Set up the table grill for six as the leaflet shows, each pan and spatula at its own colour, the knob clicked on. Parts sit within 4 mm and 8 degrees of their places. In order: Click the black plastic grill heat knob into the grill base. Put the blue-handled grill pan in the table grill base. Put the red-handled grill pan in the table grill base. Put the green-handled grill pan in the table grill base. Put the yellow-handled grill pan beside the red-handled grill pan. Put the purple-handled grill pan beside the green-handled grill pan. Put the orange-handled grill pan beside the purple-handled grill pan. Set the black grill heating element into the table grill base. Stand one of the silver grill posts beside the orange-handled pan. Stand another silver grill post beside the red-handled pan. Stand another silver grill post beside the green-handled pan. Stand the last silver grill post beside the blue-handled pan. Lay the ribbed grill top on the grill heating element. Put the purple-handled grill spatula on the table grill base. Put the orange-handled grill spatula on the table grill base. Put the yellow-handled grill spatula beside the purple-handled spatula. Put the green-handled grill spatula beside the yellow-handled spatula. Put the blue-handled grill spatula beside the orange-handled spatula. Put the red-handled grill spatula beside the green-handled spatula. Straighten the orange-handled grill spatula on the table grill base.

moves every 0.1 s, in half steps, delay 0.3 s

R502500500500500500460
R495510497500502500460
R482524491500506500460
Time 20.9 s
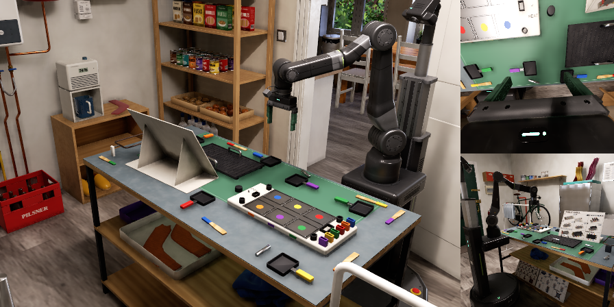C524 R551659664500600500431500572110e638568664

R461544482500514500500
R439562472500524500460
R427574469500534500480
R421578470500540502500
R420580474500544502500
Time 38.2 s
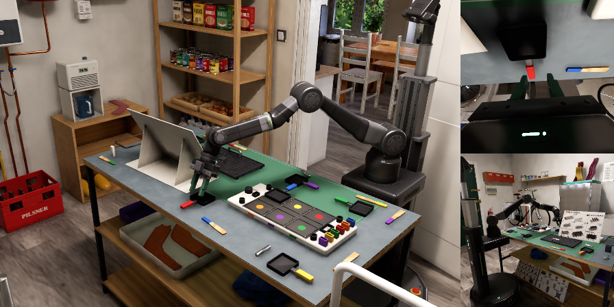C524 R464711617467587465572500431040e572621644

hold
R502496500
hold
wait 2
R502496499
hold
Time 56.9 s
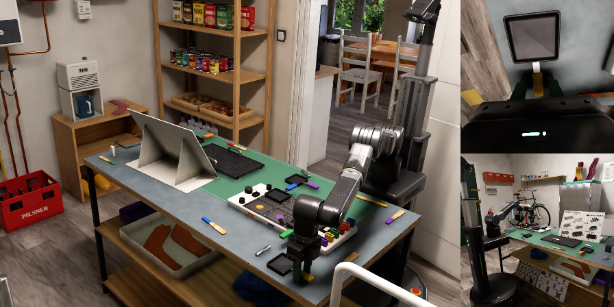C524 R552723512500600500572500569040e611639580

hold
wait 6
R499496504
hold
hold
hold
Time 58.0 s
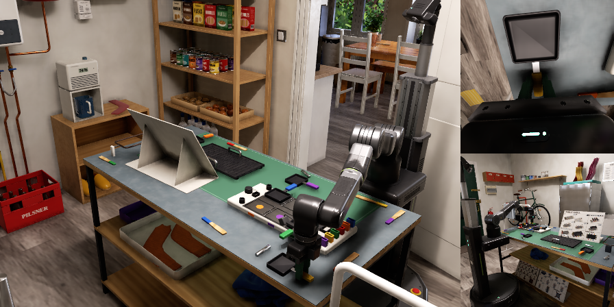C524 R552723512500600500572500569019e611640580

R501478502
R503456505
R506438518500492502500
R508430535500484502500
R512430565500474500500
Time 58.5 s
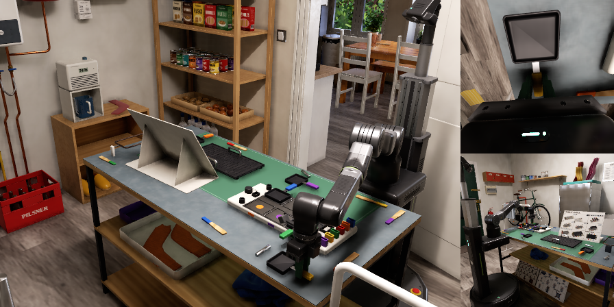C524 R552720512500600500572500569019e611639580

R516438591500464498500
R522452609502456500500
R528468616502452500500
R530480619502448500500
R528484618502446500500
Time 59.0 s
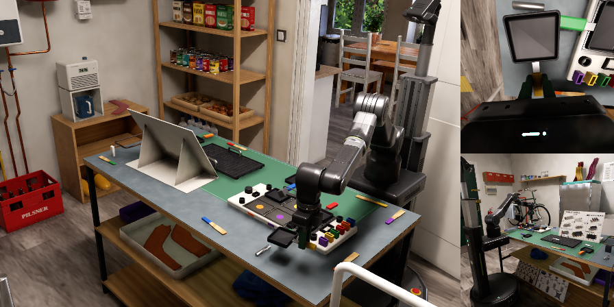C524 R555703528500600499554501584019e615616591

R530488619502444499500
R529492621502442499500
R527498620502442500500
R525502620502444500500
R527508620502446500500
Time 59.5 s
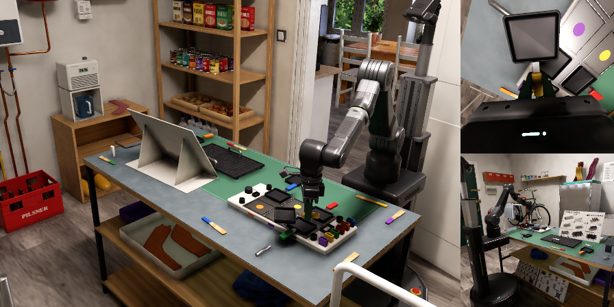C524 R563699560500600499505501600019e621592611

R530514619502446500500
R530520619502450500500
R526528616500456500500
R524534603500464500500
R522536584502474500500
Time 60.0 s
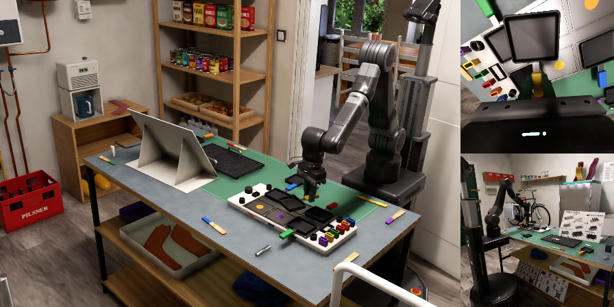C524 R571702593500600500454500589019e627580628

R516532558502482500500
R510524535500490500500
R504512516500496500500
R501502504
hold
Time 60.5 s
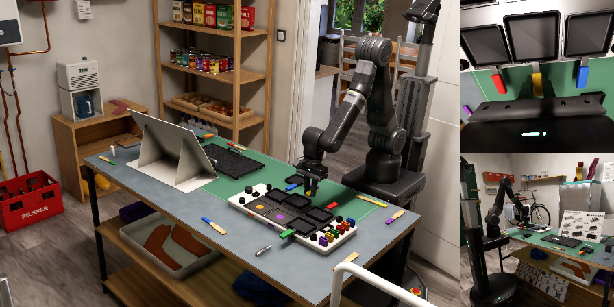C524 R576711616500600500432500573019e626577636

R502498500500500502500
hold
hold
hold
hold
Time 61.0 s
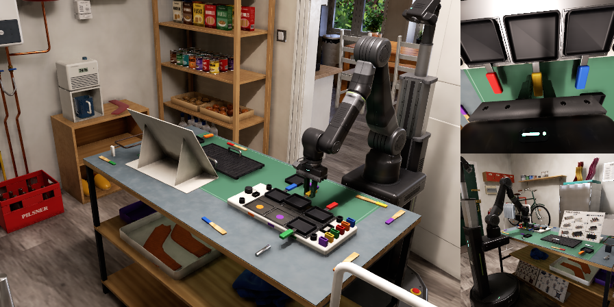C524 R576712617500600500431500573019e625577636

hold
R500500498
hold
R502498500
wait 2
R502504500
R502510500
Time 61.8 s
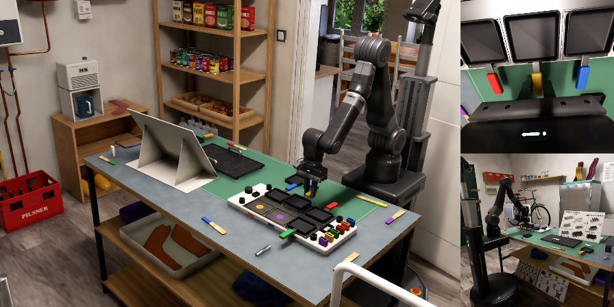C524 R576712616500600500431500573019e625577636

R502512500
R502510500
hold
R502500500
hold
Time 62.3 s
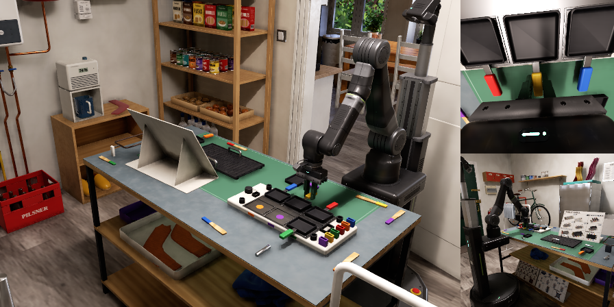C524 R577715616500600500431500573019e624578635

hold
R500498500500500500515
R500498500500500500513
hold
hold
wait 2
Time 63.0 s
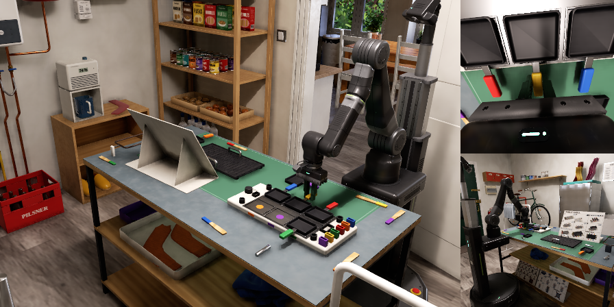C524 R576715616500600500431500573019e623579634

R502490500
R502472500
R504462509500492500500
R508466527500478500500
R511478546500456500500
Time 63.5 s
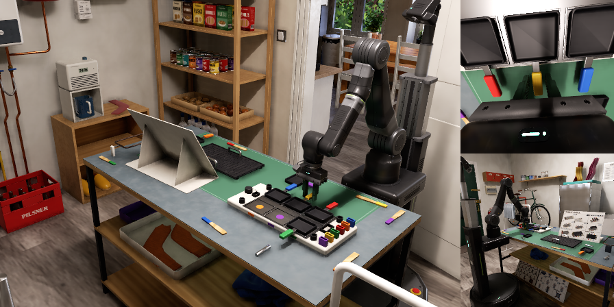C524 R576714616500600500431500573032e624578635

R515490564500432500500
R516500574500416500500
R516504574500408500500
R515506570500406500508
R516508568500404500500
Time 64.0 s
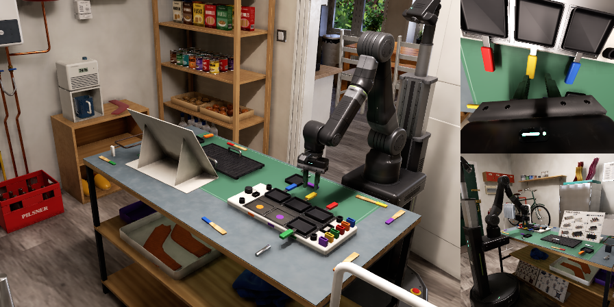C524 R579708625500600500412500547032e629574643

R518512568502410500500
R516514566501418502500
R513516555501436502500
R512514544500456500500
R507510529500474500500
